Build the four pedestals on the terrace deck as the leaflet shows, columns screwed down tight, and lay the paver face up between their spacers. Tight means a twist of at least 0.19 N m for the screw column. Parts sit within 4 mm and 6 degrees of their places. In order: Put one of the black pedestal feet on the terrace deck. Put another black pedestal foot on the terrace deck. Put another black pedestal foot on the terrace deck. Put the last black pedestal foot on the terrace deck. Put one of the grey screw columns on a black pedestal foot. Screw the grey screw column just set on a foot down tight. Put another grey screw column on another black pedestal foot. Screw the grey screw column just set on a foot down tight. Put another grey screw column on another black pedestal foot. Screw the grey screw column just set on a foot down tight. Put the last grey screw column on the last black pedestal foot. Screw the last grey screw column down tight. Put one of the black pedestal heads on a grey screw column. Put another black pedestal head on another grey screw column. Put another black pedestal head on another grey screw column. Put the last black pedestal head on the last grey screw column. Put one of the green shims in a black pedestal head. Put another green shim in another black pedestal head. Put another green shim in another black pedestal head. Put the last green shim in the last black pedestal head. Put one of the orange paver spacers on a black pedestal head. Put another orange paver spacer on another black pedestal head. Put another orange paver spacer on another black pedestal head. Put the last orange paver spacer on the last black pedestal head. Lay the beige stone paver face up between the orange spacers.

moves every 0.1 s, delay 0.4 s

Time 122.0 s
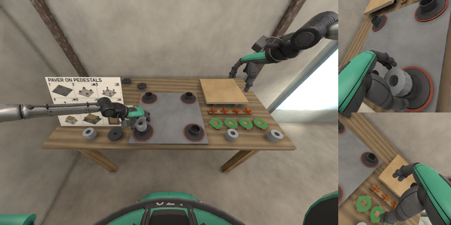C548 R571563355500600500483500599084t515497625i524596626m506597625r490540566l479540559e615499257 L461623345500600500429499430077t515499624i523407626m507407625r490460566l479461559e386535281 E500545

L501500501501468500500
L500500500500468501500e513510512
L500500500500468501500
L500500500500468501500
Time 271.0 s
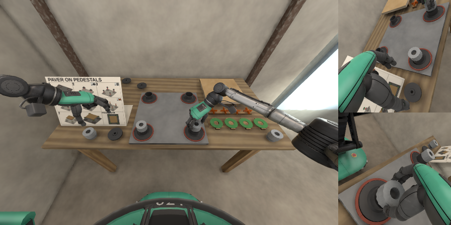C548 R536624344500600500407500464050t515513624i523578625m506578625r490542556l478542551e596561285 L424585329500600500429501429083t515502624i523404626m506404625r490460566l479461559e369531238 E500545

R501502499500519500500
R501503500500519500500
R501502500500520500500
R501502500500520500500e511494490
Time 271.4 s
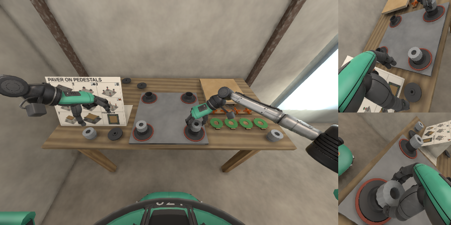C548 R536624344500600500400500493050t515513624i523578625m506578625r490542556l478542551e602561280 L424586329500600500429501429083t515502624i523404626m506404625r490460566l479461559e369531238 E500545

R501502500500519500500
R501502499500519500500
R501502499500520500500
R501502499500520500500
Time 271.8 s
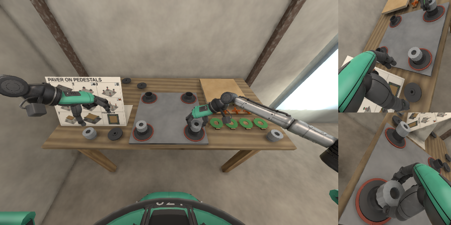C548 R536624344500600500402500521050t515513624i523578625m506578625r490542556l478542551e606560275 L424586329500600500429501429083t515502624i523404626m506404625r490460566l479461559e369531238 E500545

R501502499500520500500
R501502499500520500500
R501502499500519500500
R501503499500519500500
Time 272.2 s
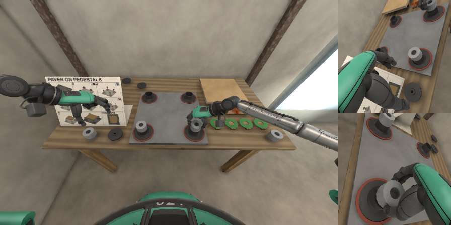C548 R536624344500600500412500548050t515513624i523578625m506578625r490542556l478542551e610558271 L424586329500600500429500429083t515502624i523404626m506404625r490460566l479461559e369531238 E500545

R501503499500520500500
R501503499500520499500
R501503499500520499500
R500503499500520500500
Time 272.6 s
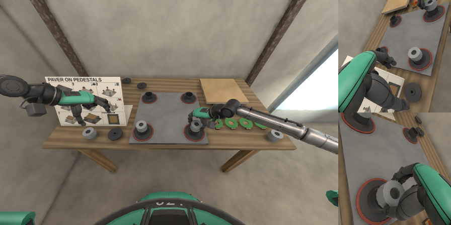C548 R536624344500600500429500571050t515513624i523578625m506578625r490542556l478542551e611558269 L424586329500600500429500429083t515502624i523404626m506404625r490460566l479461559e369531238 E500545

R500502499500520500500
R500502500500520500500
R500503500500519499500
R500502500500519499500e492509504
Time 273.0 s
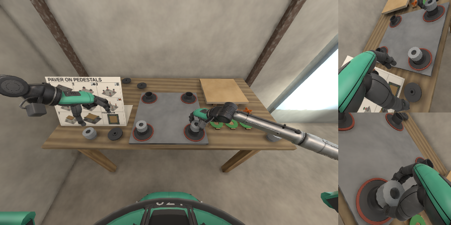C548 R536624344500600500452500588050t515513624i523578625m506578625r490542556l478542551e611561267 L424586329500600500429501429083t515502624i523404626m506404625r490460566l479461559e369531238 E500545

R500502500500520500500
R500502500500520500500
R500502499500520500500
R500502499500520499500
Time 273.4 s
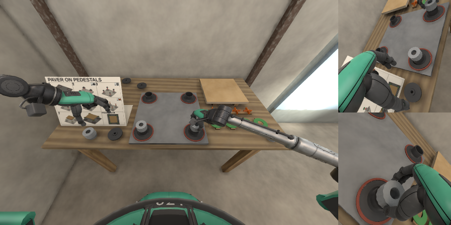C548 R536624344500600500479500598050t515513624i523578625m506578625r490542556l478542551e608565267 L424585329500600500429500429083t515502624i523404626m506404625r490460566l479461559e369531238 E500545

R499503500499520499500
R499503500499520500500
R499502499500520500500e485509508
R499502499500519499500
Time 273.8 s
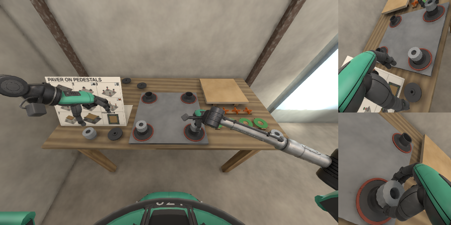C548 R536624344499600501507500600050t515513624i523578625m506578625r490542556l478542551e604569269 L424585329500600500429500429083t515502624i523404626m506404625r490460566l479461559e369531238 E500545

R499503499500519499500
R499503499500520500500
R500503499499520500500
R499503499499520500500
